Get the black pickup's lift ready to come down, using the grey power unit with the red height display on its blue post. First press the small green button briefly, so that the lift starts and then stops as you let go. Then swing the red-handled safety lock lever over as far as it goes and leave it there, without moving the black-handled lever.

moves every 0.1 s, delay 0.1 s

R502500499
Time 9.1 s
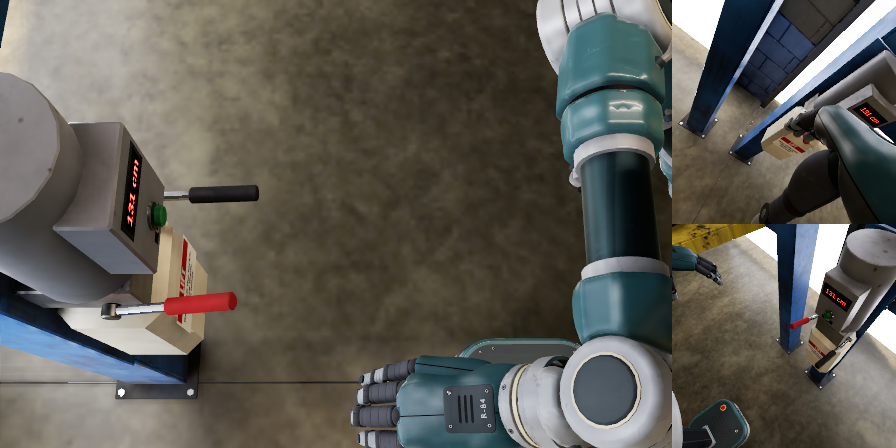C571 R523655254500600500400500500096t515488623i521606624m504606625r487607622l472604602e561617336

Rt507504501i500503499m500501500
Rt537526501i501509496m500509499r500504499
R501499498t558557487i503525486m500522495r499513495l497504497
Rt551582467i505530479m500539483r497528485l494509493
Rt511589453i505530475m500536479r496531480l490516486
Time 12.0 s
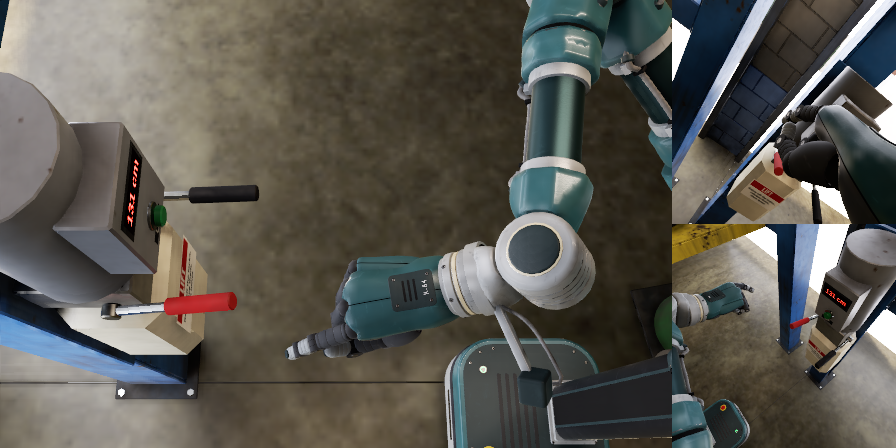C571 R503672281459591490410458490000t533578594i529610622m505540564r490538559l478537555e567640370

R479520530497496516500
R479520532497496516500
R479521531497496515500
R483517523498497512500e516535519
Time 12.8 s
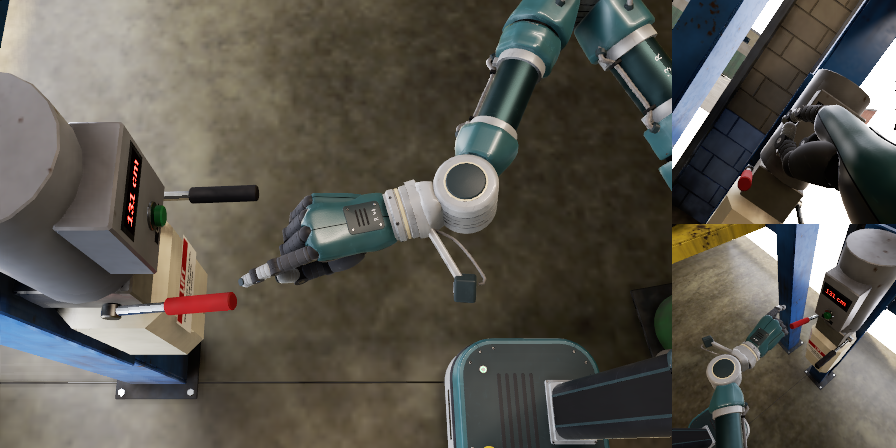C571 R488684299434572480429431485000t533578594i529610622m505540564r490538559l478537555e577670386

R497504507499500503500e505550501
R497503506500500504500e505549498
R497502504500499504500e506546494
R497504506499500503500e510543492
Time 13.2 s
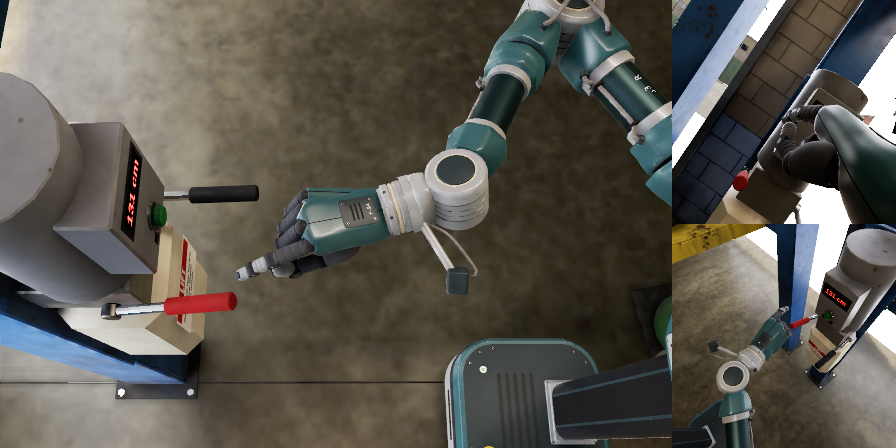C571 R486685302431569479433428484000t533578594i529610622m505540564r490538559l478537555e577691385

R497506506499500503500e510538492
R496505506499500503500e508532493
R493506509499499504500e509537490
R488510515499498507500e516546486
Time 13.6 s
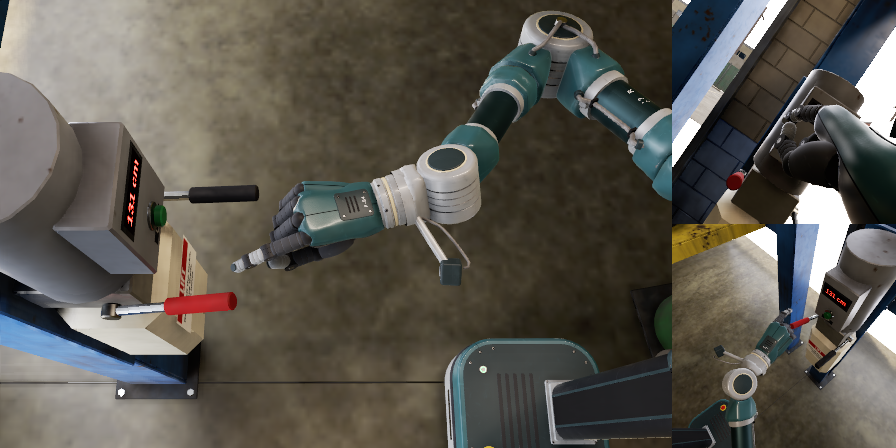C571 R484688305428566477436425485000t533578594i529610622m505540564r490538559l478537555e581707381

R484514521498498510500e521544485
R483515524498498512500e520534488
R484516523498497512500e517526491
R486515520498497510500
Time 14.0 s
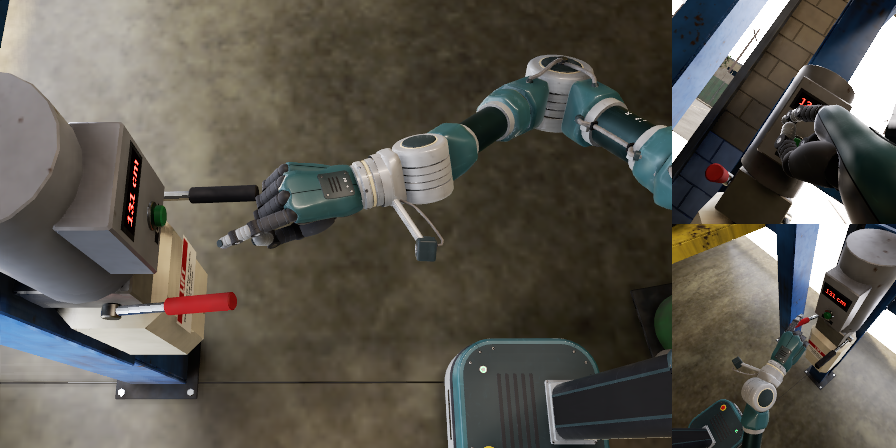C571 R476693315421554473448416485000t533578594i529610622m505540564r490538559l478537555e589722376

R488512516498498509500e508514493
R491509512499499507500
R494507508499499505500
R497503505
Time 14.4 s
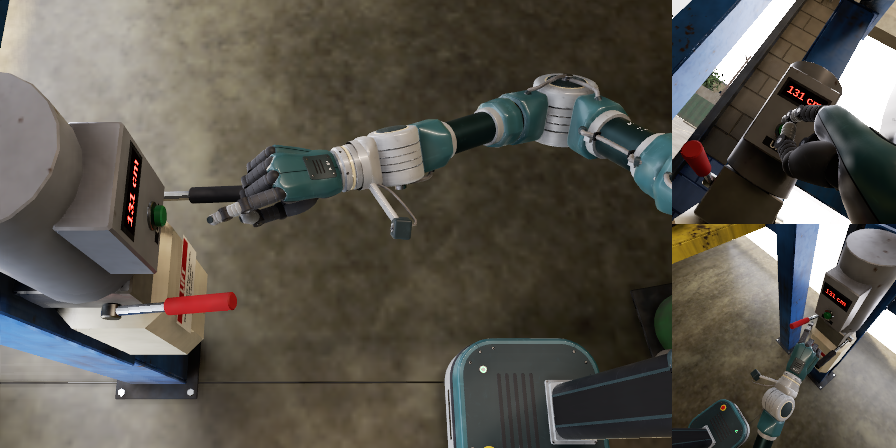C571 R471698322416544469459410485000t533578594i529610622m505540564r490538559l478537555e591726374

R499501501500500501500
R501499499
hold
hold
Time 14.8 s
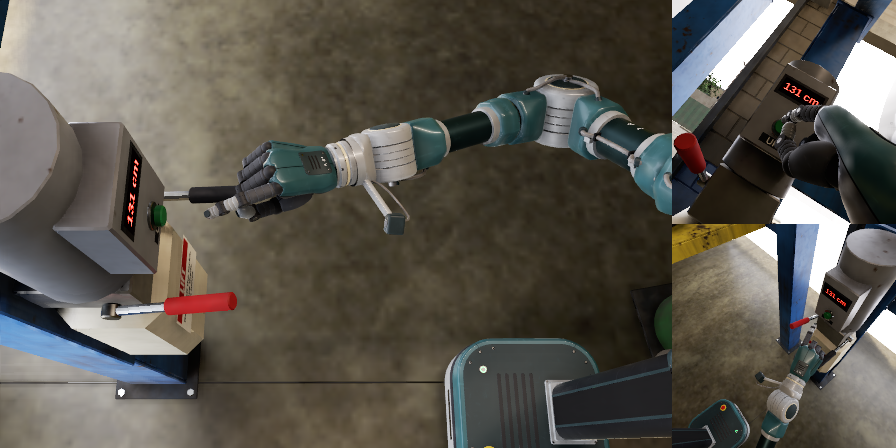C571 R470699323415542469460409485000t533578594i529610622m505540564r490538559l478537555e591726374

hold
hold
R502499497
hold
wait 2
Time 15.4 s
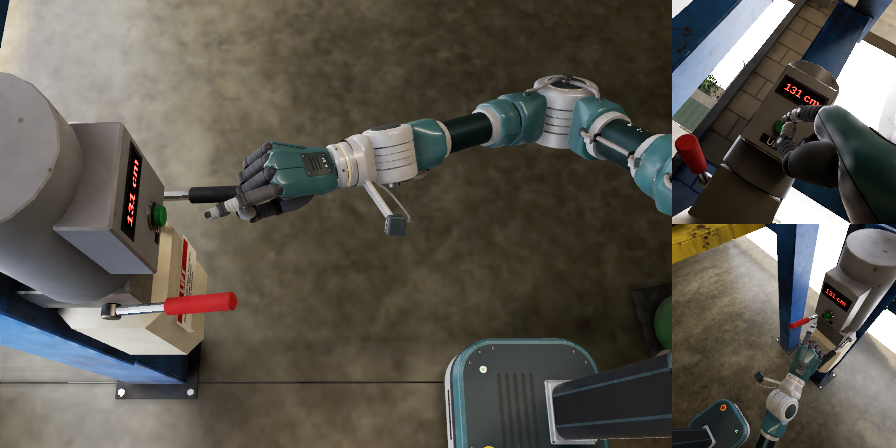C571 R470699322415543469460409485000t533578594i529610622m505540564r490538559l478537555e591726374

R500499498
R498499498
R496499497
R495499498
R496499498
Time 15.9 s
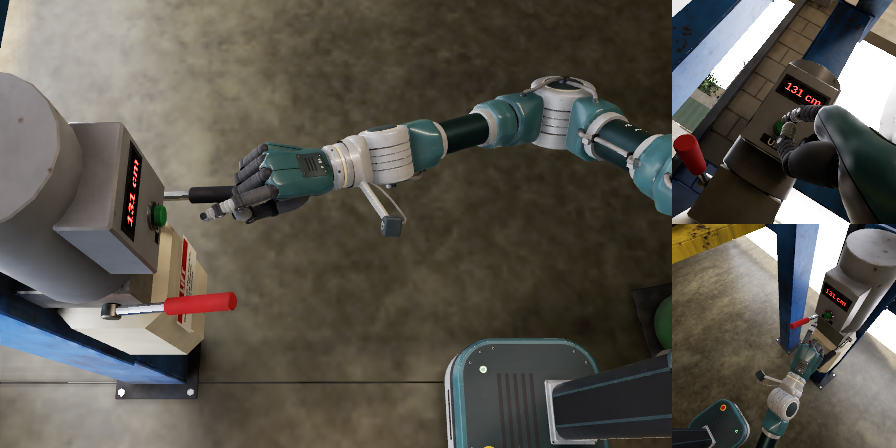C571 R468699322415543469460410485000t533578594i529610622m505540564r490538559l478537555e590726373

R496499498
R496498498
R496498498
R496499498
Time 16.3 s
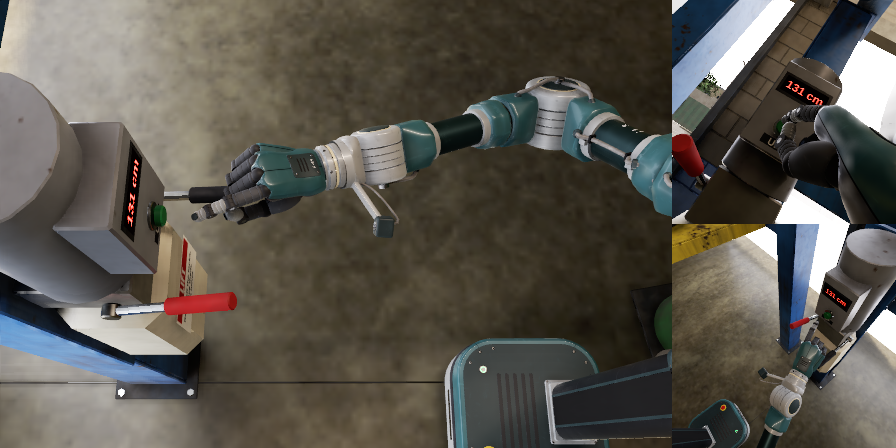C571 R466698322415543469460410485000t533578594i529610622m505540564r490538559l478537555e587725373

R496499499
R496498499
R496498499
R495498499
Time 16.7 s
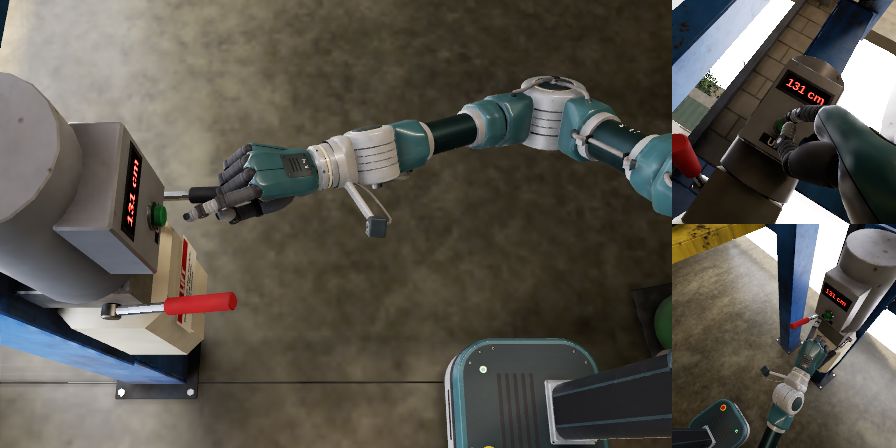C571 R463698322415543469460410485000t533578594i529610622m505540564r490538559l478537555e585724372

R495499499
R496500498
R496499498
R496498498
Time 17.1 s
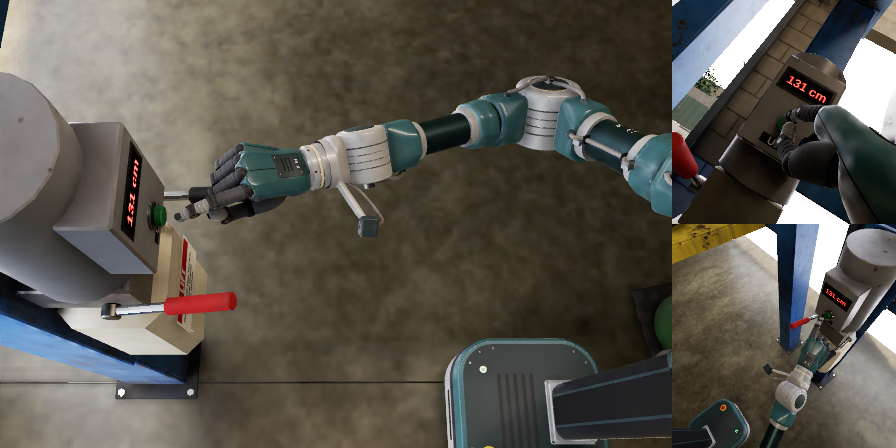C571 R461698322415543469460410485000t533578594i529610622m505540564r490538559l478537555e583723372

R496499499
R496500499
R496500498
R498500498
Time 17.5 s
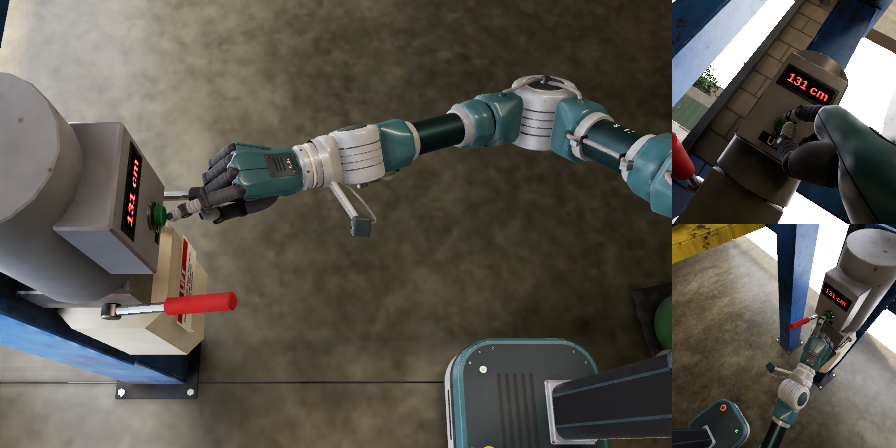C571 R458698322415543469460409485000t533578594i529610622m505540564r490538559l478537555e581722371

R499500498
hold
R499500498
R498499498
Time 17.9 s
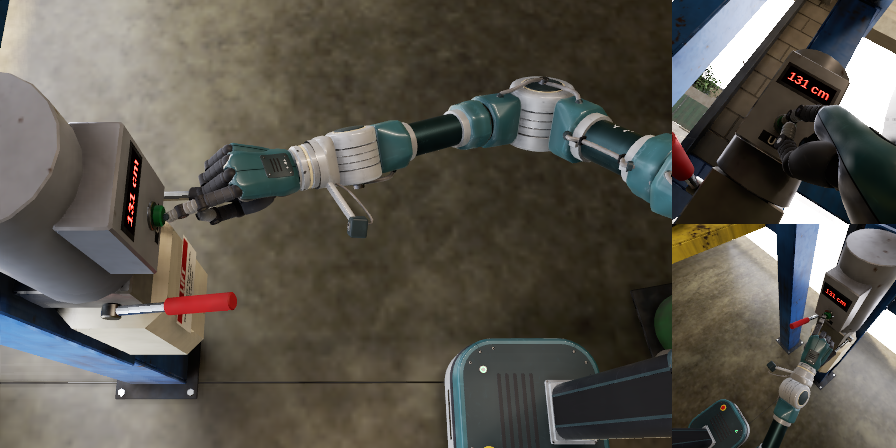C571 R458698322415542469460409485000t533578594i529610622m505540564r490538559l478537555e581722371

R498499499
R499499499i500501499
R499499498
R498499498i499501499
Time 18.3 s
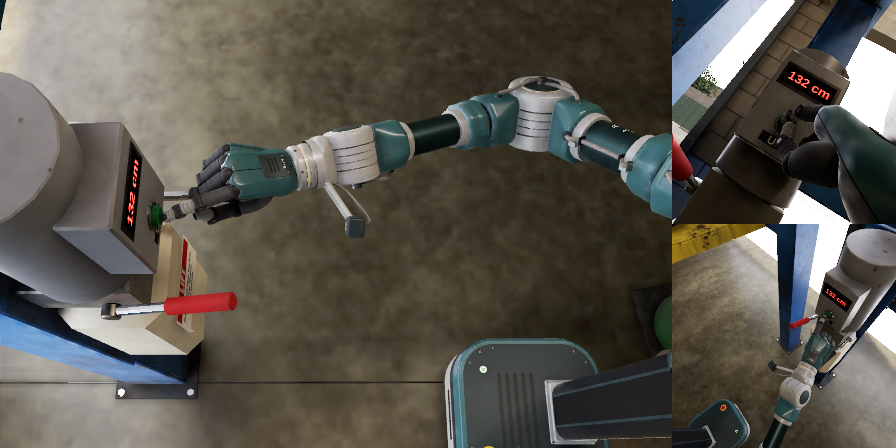C571 R457698322415542469461409485000t533578594i529609621m505540564r490538559l478537555e580722371

R497500498
Ri499501500
R500500499500500500500i499503500
hold
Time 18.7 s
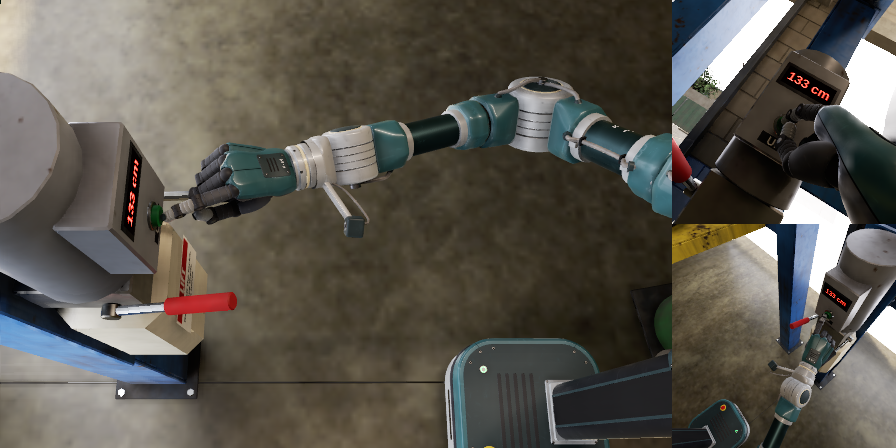C571 R457698322415541468462409485000t533578594i529608622m505540564r490538559l478537555e580722370

hold
R500499498i498503499
hold
Ri498503498
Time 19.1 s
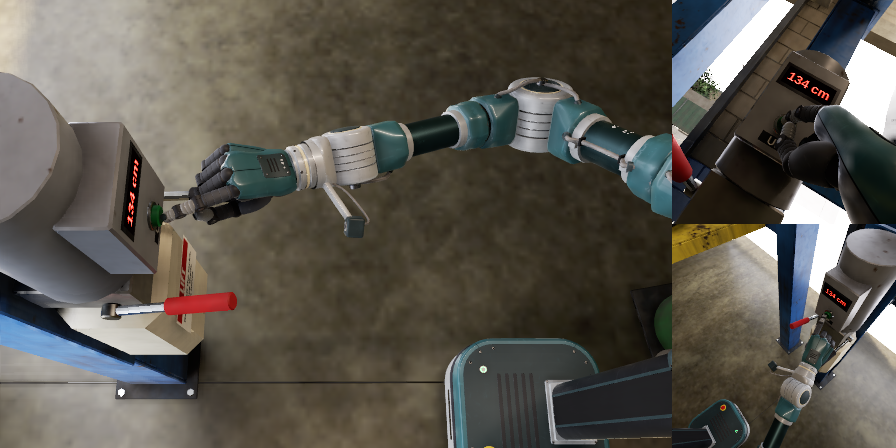C571 R457698321415541468462409485000t533578594i529609622m505540564r490538559l478537555e580722370

Ri499504498
R502499499501501498500
R509499500
R516499500
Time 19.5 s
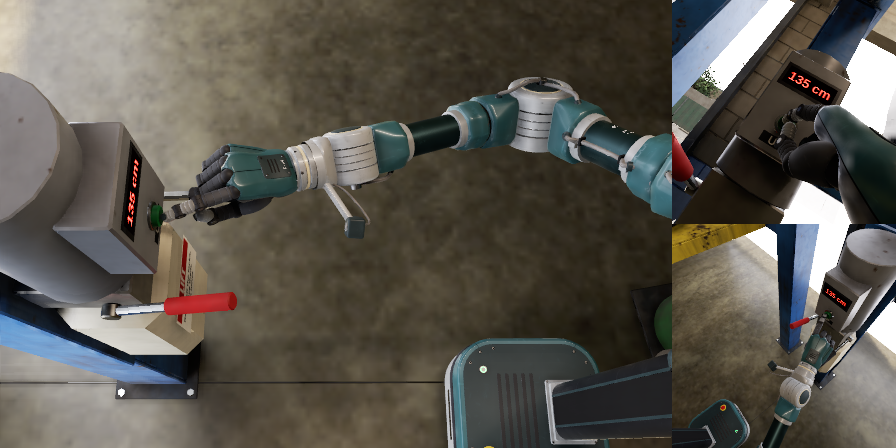C571 R458698321415542469461409485000t533578594i528611621m505540564r490538559l478537555e581722371

R520499500
R520498499i501498501
R518499498
R514500497
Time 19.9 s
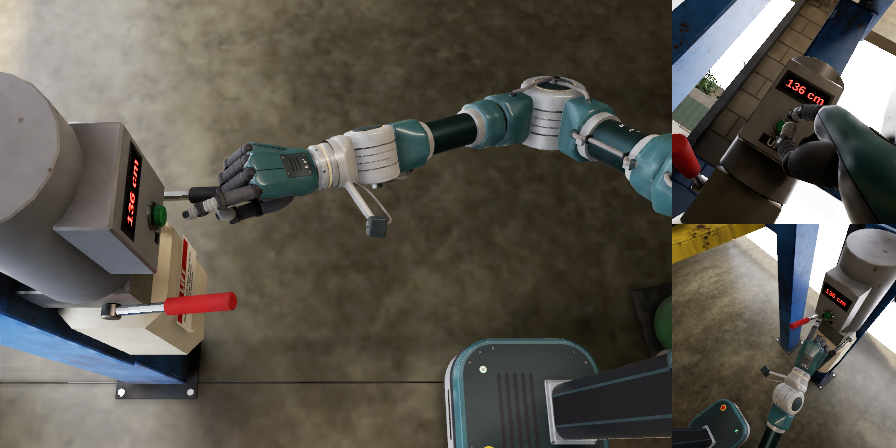C571 R466698322415542469460409485000t533578594i529611621m505540564r490538559l478537555e587725373

hold
R503499498i500499500
hold
hold
Rt500499501
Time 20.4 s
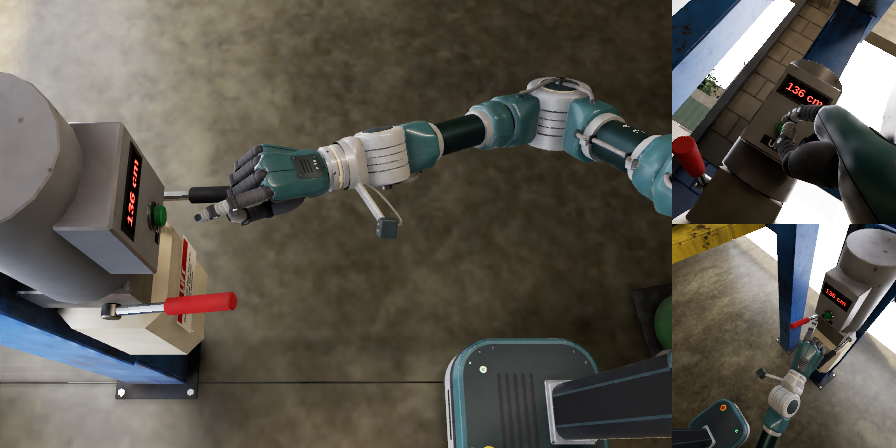C571 R467698321415543469460410485000t533578594i529609621m505540564r490538559l478537555e589726373

Rt499488513i498500501m500499509r500499503
Rt495463528i496498502m500505534r500497522l502495508
Rt490437530i494496503m499531555r499517552l500502534
Rt486424516i494496502m499564550r497550559l496531552
Rt487443502m499560527r498572538l491563540
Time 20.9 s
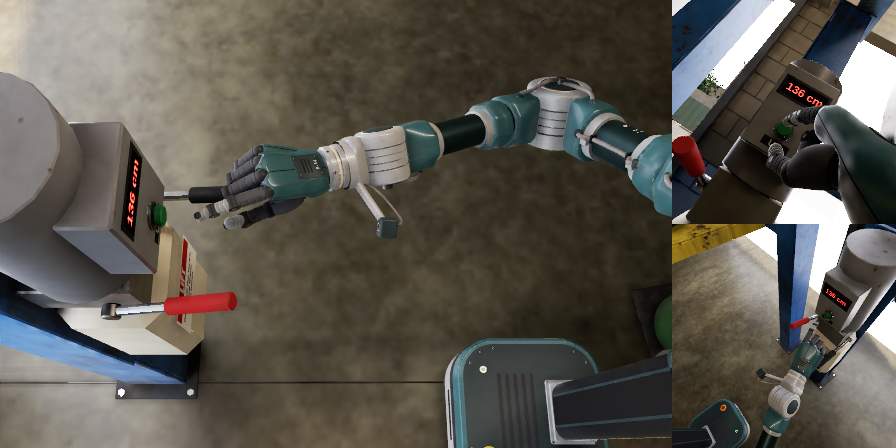C571 R467698321415543469460410485033t527533625i524608623m505554610r489540597l480533577e589726373

Rt491468496l492561516
Rm500514499l498535497
Rl501513495
Rt499501500i500499501m500501500r499500500l502506497
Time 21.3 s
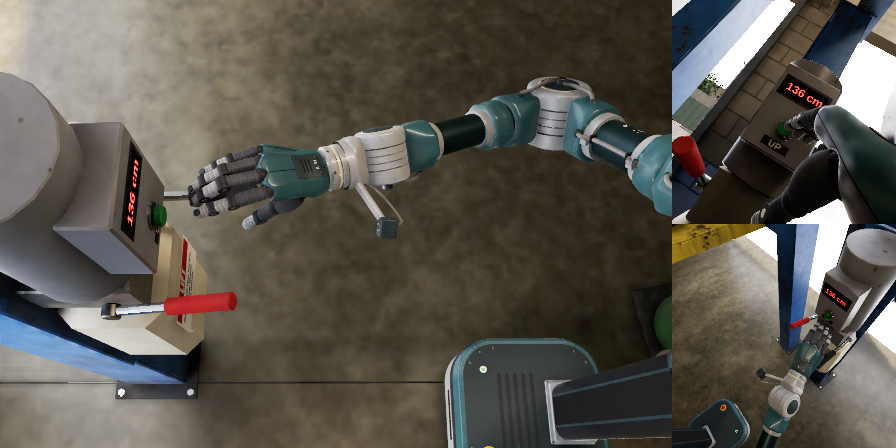C571 R467698321415543469460410485096t515488623i521606624m504605625r488606622l471598606e589726373

R503500496499500500500t500501500i500499500r499500500e500504497
R505501493498500499500t500502501i500497501m500497500r500498500
R507501488498499498500
R509502484497499498500t500504501i501500500m500497500r501497500
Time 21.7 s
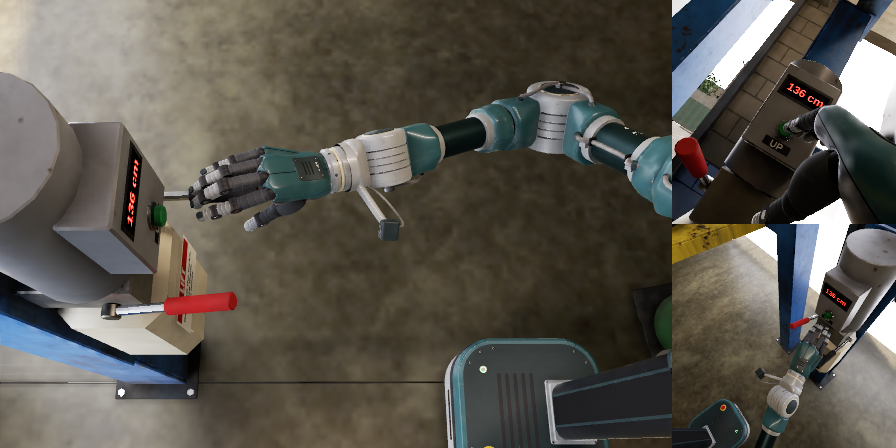C571 R468699320416543468459410487096t515490624i521601626m504604625r487605621l472602603e589728371

R509505480496499497500t500505501i500502499m500499500r500496500l500498501
R507506477495499497500t500513503i500498501m500497501r500495500l500496502
R505506476495499497500t500504500i500500499m500495500r500496500l500499501
R503508476496499496500t500502499i500498499m500495500r500495500l500499501e497516478
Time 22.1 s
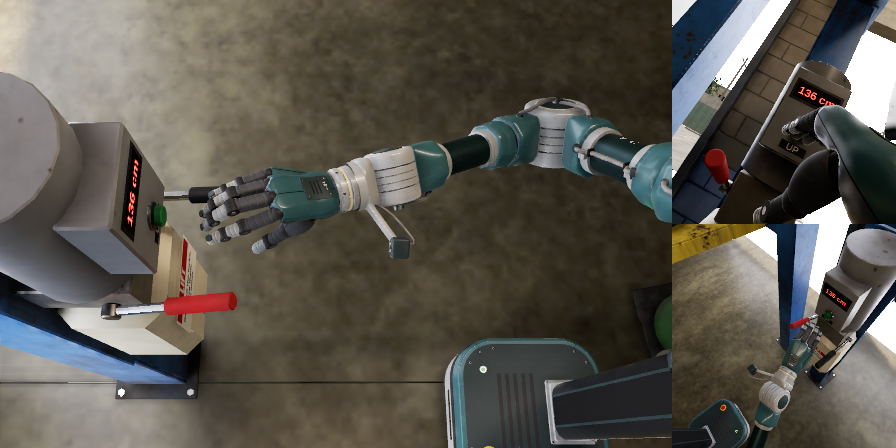C571 R471701311418544464455411492087t515498626i521599626m504601626r488600621l472600605e589734364

R500509476496499496500m500496500r500495500l500496502
R498510476495499497500t500501499i500497499m500495500r500495500l500496502
R494509479495499497500t500505500i500496500m500495500r500495500l500496502
R490508482496499497500t500506500i500495500m500495500r500495500l500495502
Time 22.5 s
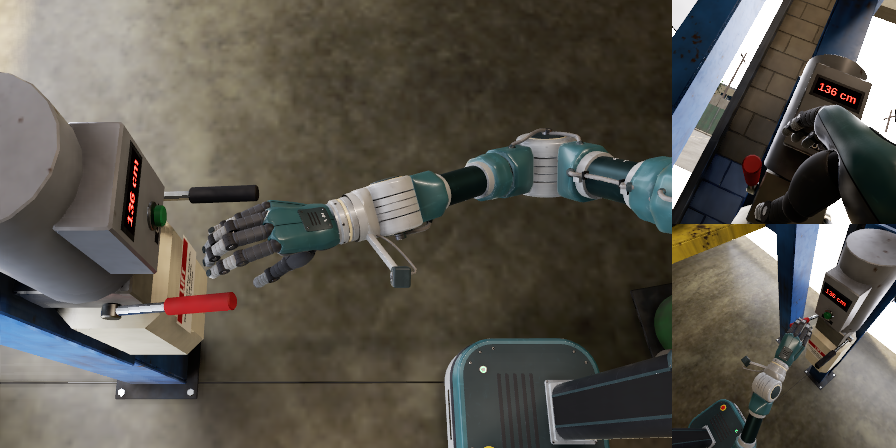C571 R471705301421546459451413497081t515499624i521595625m504595625r488594621l472596607e586740354

R488507486497500498500t500505500i500494500m500495500r500496500
R488508489t500504500i500495500m500495500r500496500l500496502
R491505492500500500500t500505500i500498500m500499500l500498501
R494502495t500514500i500494501m500497500
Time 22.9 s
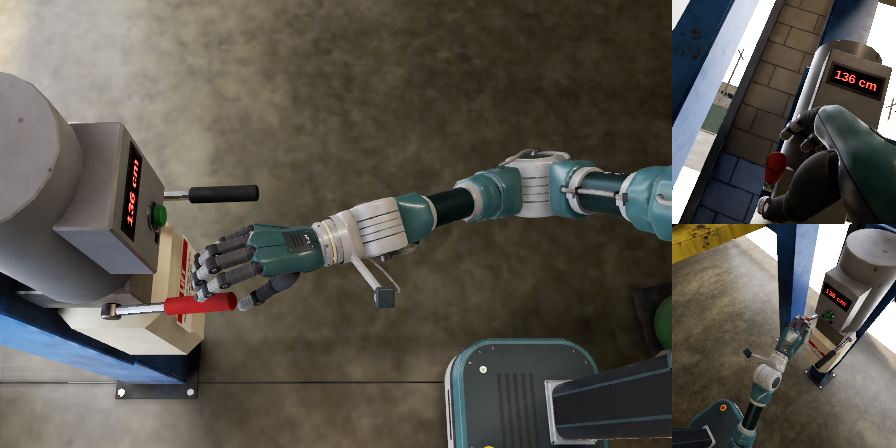C571 R465709296422547457448414500069t515505624i521589625m504589625r488589621l472591609e582741348

R497501497t499500500i500499500m500499500
Rt500497500i500499500
R501499499
Rt500497500
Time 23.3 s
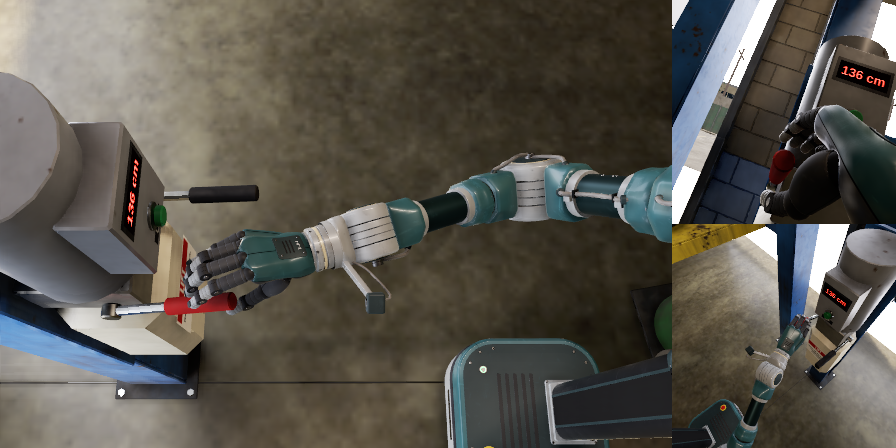C571 R463709295422547457448414500064t515508624i521587626m504588625r488588621l472590609e582741348

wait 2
Rt500505500i500496500m500495500r500495500l500496500
hold
Ri500496500m500495500r500495500l500496500
Rt500504500i500496500m500495500r500495500l500496500
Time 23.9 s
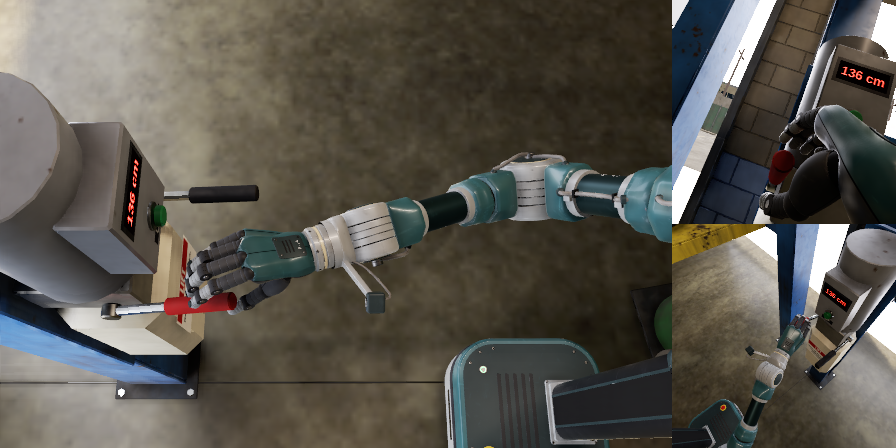C571 R463709295422547457448414500058t515510624i521584626m504583625r488583621l473586609e582741348

Rt500504500i500495500m500495500r500495500l500495500
Rt500504500i500495500m500495500r500495500l500495500
Rt500504500i500495500m500495500r500495500l500496500
Rt500504500i500495500m500495500r500495500l500495500
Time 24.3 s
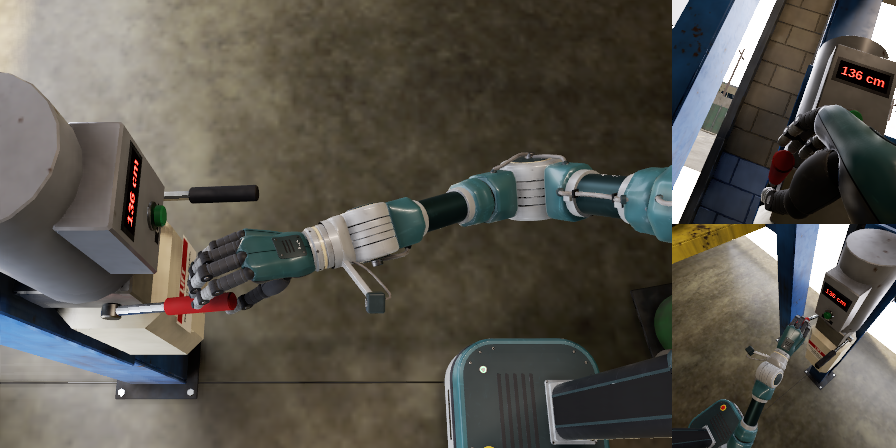C571 R463709295422547457448414500048t515515624i521578626m504578625r488578621l473580609e582741348

Rt500504500i500495500m500495500r500495500l500495500
Rt500504500i500494500m500495500r500495500l500495500
Rt500504500i500494500m500495500r500495500l500495500
Rt500504500i500494500m500495500r500495500l500495500
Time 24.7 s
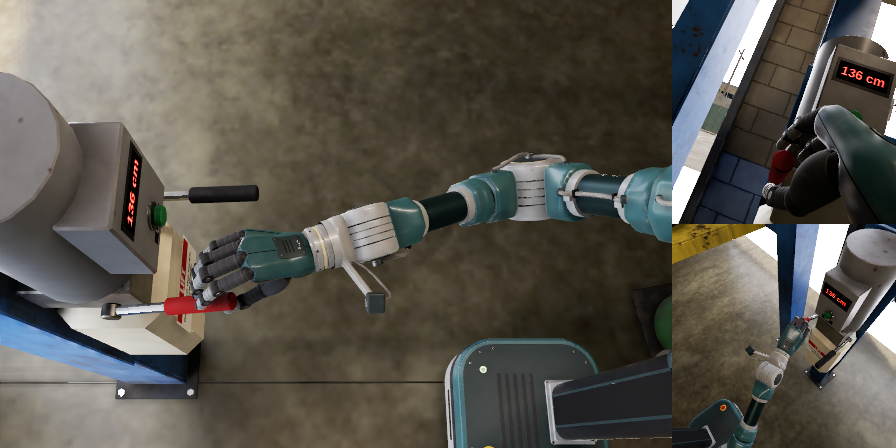C571 R463709295422547457448414500037t515519624i521571626m504571625r488571621l472574609e582741348

Rt500505500i500494500m500495500r500495500l500495500
Rt500505500i500494500m500495500r500495500l500495500
Rt500505500i500494500m500495500r500495500l500495500
Rt500505500i500494500m500495500r500495500l500495500
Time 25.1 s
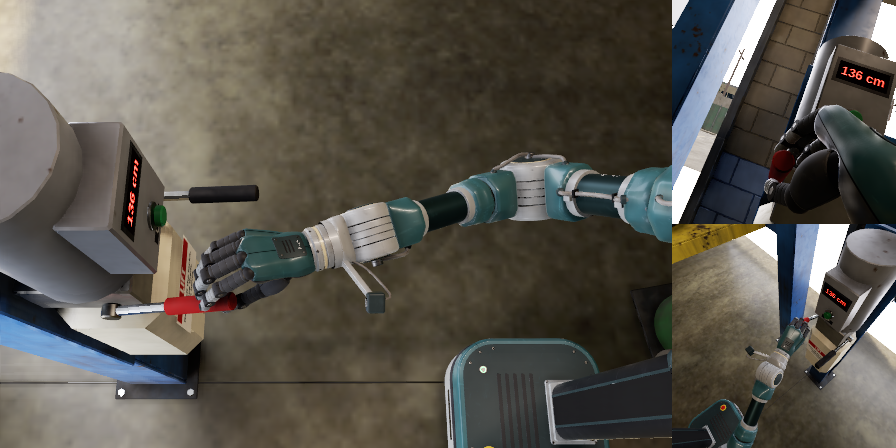C571 R463709295422547457448414500025t515525625i521564626m504565626r488565621l472568609e582741348

Rt500505500i500499500m500499500r500495500l500495500
Rt500505500r500495500l500495500
Rt500508498i500493498m500496498r500494500l500493500
Rt502523492i499484495m500491497
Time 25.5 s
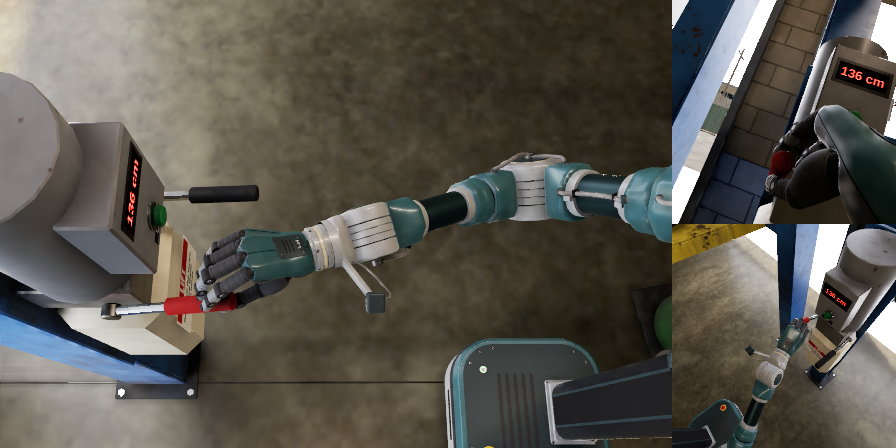C571 R464709295422547457448414500020t515529625i521563626m504565626r488559622l472561609e582741348

Rt504536483i499476490m500486494
Rt505539480i499475489m500486494
Rt505540480i499474489m501485494r500499500
Rl500499500
Rt506539480
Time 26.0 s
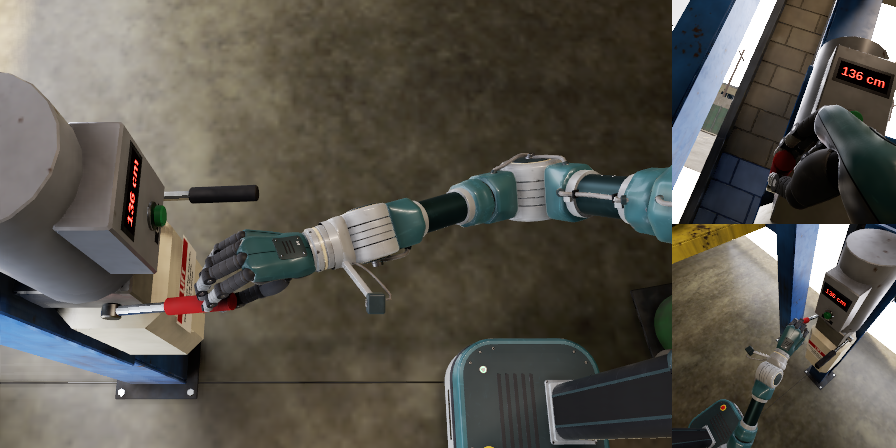C571 R464709295422546457449414500016t514531624i520561626m504563626r488555622l472556609e582741348

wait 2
R501500499
R501502498500500500500
R502504498500500501500
R502506498500500502500
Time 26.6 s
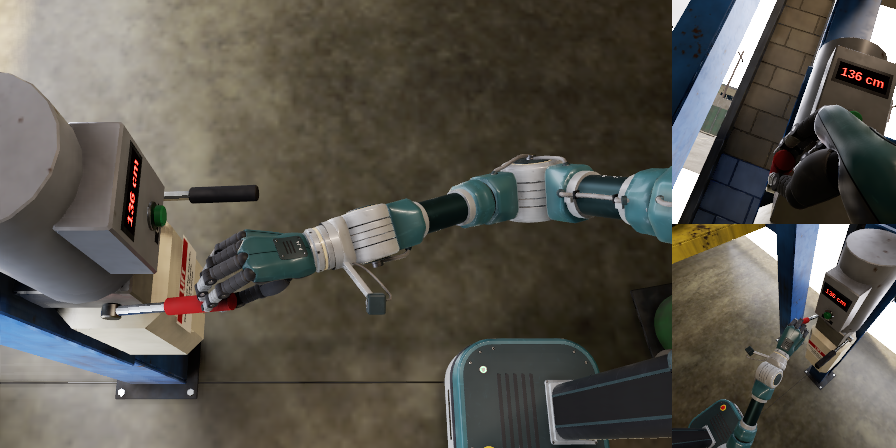C571 R464709295421545457450413500016t515532624i520562626m504564626r488555621l472556609e582742347

R503507498500500502500
R503509498501500501500
R503509499501500501500t506537481i500472487m501483493
R504510499500500501500
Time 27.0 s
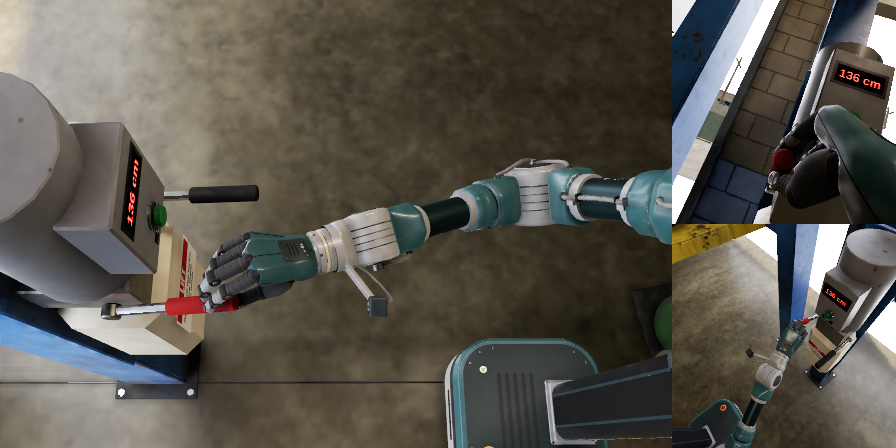C571 R464711295420542458454411500016t515532624i520562626m504564626r488555621l472556609e584743346

R503510499500500502500
R503509498500500502500
R503509498500499501500
R503510498500499501500
